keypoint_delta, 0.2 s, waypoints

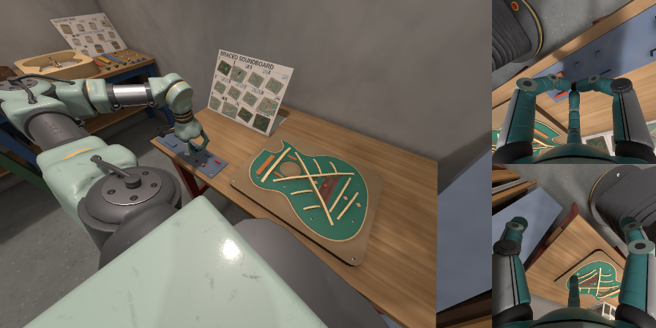R 431 311 -71, 0 100 0, -91 0 42, 142, tips 0 -82 147, 71 41 147, -71 41 147. L -198 461 453, 0 100 0, -80 1 60, 10, tips 0 12 133, 12 -6 134, -12 -6 134. Base. Head 45 50. Camera 531, 0 77 64, 100 0 0

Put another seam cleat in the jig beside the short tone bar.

R501500500499501498500500500i500500500m500500500 L571490480507500495489500505t500498499i494503496m506503496 B500500500
